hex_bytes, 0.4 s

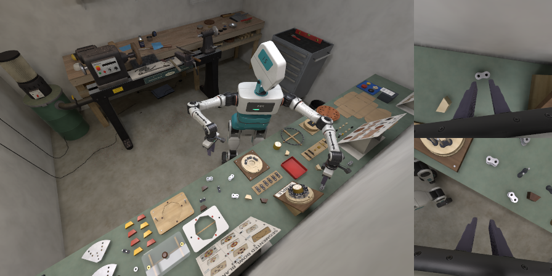R 18 1066 698, 0 100 0, -60 0 -80, 30. L 796 1148 513, 18 97 -15, -64 0 -76, 30. Base. Camera 2095, -1 79 61, 100 1 0

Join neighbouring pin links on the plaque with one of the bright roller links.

800800800800800800C48815805963800800800C49800800800
